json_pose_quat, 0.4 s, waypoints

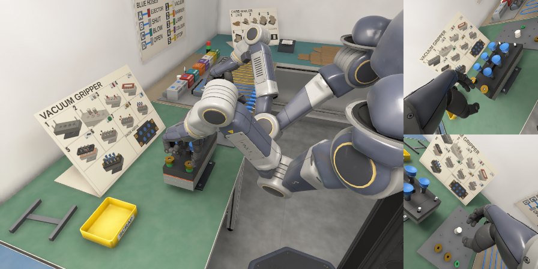R 490 -248 993, 1 0 -100, 98 21 1, 32, tips 15 23 124, 24 70 125, 7 70 126, -10 40 66, -21 39 60. L 444 122 983, 0 0 -100, -93 38 0, 35, tips 15 -22 124, 24 -72 126, 6 -72 125, -10 -41 66, -21 -39 59. Base. Camera 210 572 1411, 32 -75 -57, -92 -40 0
{"right": {"position": [0.490, -0.248, 0.993], "rotation": [0.002, 0.630, 0.776, 0.002], "gripper": 0.032, "thumb": [0.015, 0.023, 0.124], "index": [0.024, 0.070, 0.125], "middle": [0.007, 0.070, 0.126], "ring": [-0.010, 0.040, 0.066], "little": [-0.021, 0.039, 0.060]}, "left": {"position": [0.444, 0.122, 0.983], "rotation": [0.000, 0.559, -0.829, -0.002], "gripper": 0.035, "thumb": [0.015, -0.022, 0.124], "index": [0.024, -0.072, 0.126], "middle": [0.006, -0.072, 0.125], "ring": [-0.010, -0.041, 0.066], "little": [-0.021, -0.039, 0.059]}, "base": [0.000, 0.000, 0.000]}

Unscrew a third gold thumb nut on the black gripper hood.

{"right": {"thumb": [0.015, 0.024, 0.124], "middle": [0.007, 0.071, 0.126], "ring": [-0.010, 0.040, 0.065]}, "left": {"position": [0.454, 0.092, 0.954], "rotation": [0.002, 0.523, -0.852, 0.000], "thumb": [0.015, -0.022, 0.125], "index": [0.024, -0.071, 0.125]}}
